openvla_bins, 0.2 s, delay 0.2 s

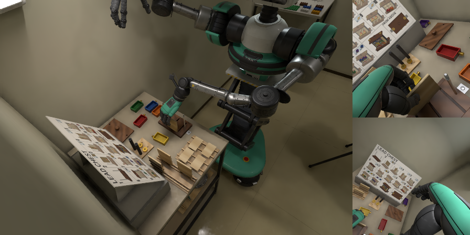R -138 -342 657, 9 62 78, -67 62 -41, 96, tips 15 -12 123, 21 106 124, 4 106 125, -13 107 122, -28 104 102. L -37 1 995, 6 59 80, 83 -48 29, 4, tips 21 -40 123, 22 -62 124, 4 -57 121, -12 -69 122, -28 -71 109. Base. Camera 1672, -9 -62 -78

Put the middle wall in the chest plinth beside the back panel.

128 128 128 128 128 128 255 128 128 128 128 128 128 128 128 128 128 128 128 128 128 128 128 128 128 128 128 128 85 126 129 128 128 129 128 128 128 129 128 130 128 128 130 128 128 128 128
